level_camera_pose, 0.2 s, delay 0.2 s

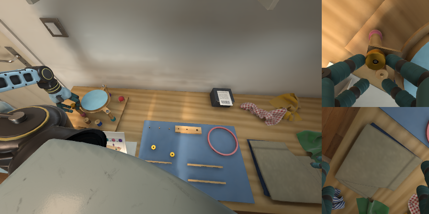R 542 424 6, 0 100 0, -52 0 85, 112, tips 19 -66 131, 19 66 131, -19 66 131, -19 -66 131. L -481 564 360, 5 100 -8, 84 0 55, 24, tips 19 20 131, 19 -20 131, -19 -16 131, -19 17 131. Base. Head 29 57. Camera 706, 0 84 54, 100 0 0
R636606251500600500448500585112t500500500i500500500m500500500r500500500 L380641340505600492584500555024t500500500i500500500m500500500r500500500 B500500500 E500500

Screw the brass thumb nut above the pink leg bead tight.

L379641340503600491594500535024i500499500m500506500r500494500 E500499
